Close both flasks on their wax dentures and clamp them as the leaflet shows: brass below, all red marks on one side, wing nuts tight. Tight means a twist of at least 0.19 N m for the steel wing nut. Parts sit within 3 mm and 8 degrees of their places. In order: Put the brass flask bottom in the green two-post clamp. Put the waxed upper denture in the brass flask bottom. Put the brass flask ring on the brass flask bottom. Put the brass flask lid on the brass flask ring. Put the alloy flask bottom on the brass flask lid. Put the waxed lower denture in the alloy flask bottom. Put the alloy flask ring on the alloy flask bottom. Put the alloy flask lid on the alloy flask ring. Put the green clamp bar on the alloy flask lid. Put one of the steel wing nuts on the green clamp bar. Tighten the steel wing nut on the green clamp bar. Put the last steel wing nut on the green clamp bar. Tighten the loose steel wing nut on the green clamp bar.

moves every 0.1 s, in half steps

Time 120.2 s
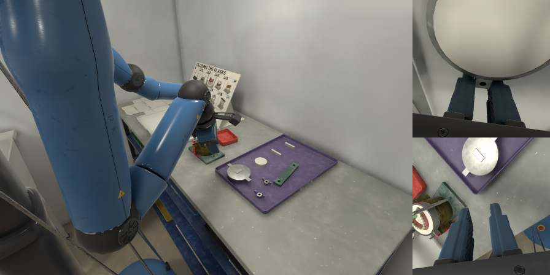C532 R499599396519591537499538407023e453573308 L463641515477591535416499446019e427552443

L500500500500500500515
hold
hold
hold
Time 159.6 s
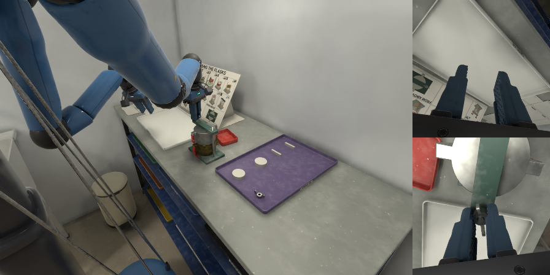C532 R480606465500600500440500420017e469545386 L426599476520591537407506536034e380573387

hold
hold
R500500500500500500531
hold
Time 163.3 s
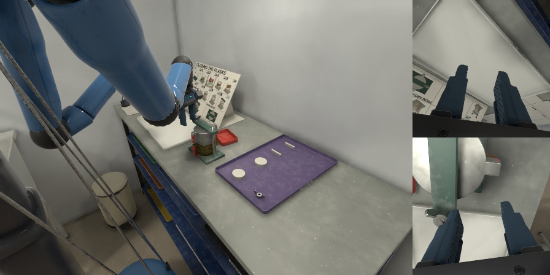C532 R471606457500600500438500422047e465553377 L426599475519591537407505536034e380573387

R484498539
R501498536
R519498529
R533498517
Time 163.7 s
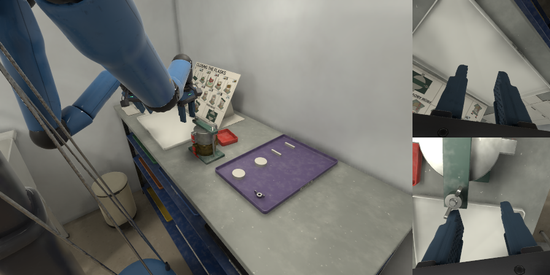C532 R472606464500600499438499422047e465547384 L425599476520591537407506536034e380573387

R542498502
R542500490
R528500489
hold
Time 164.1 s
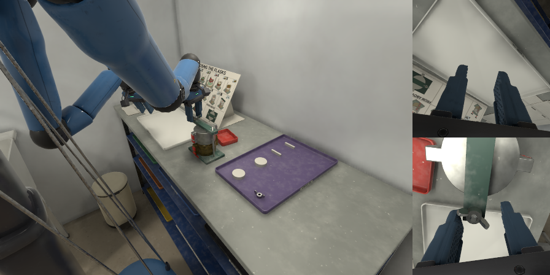C532 R479606463499600500438500421048e468547384 L426600476520591537407506536034e380573387

hold
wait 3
R498500498
hold
hold
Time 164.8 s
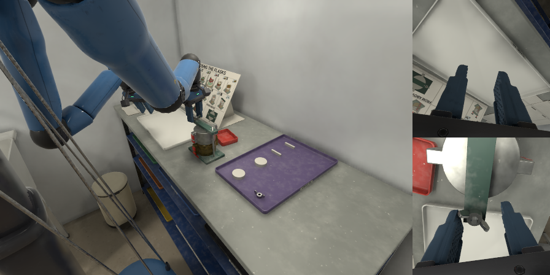C532 R479606463500600500438500422048e468547384 L426599476520591537407506536034e380573387

R511500480
R519500465
R514500460
R501498464
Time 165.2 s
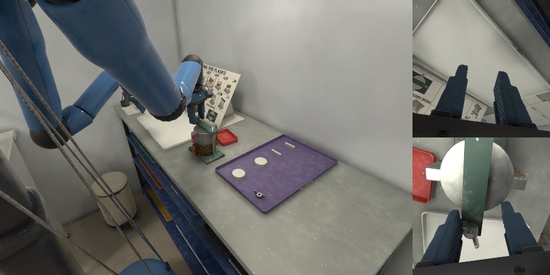C532 R482606457500600500438500422048e469552378 L426600476520591537407506536034e380573387

R485498471
R471500481
R460500494
R456500510
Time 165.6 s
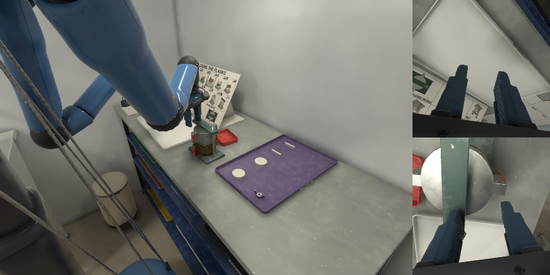C532 R477606453500600500438500422048e466556374 L426599476519591537407505536034e380573387

R459500524
R467498535
R480498539
R496498540
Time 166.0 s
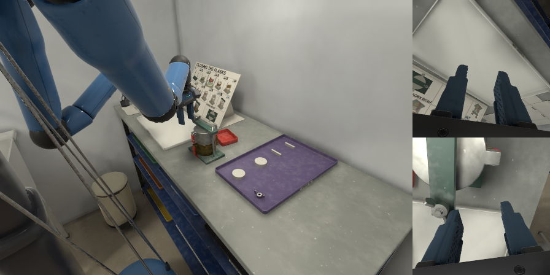C532 R470606460500600500438500422047e464551380 L426599475520591537407506536034e380573387

R513498533
R527498521
R538498507
R542498494
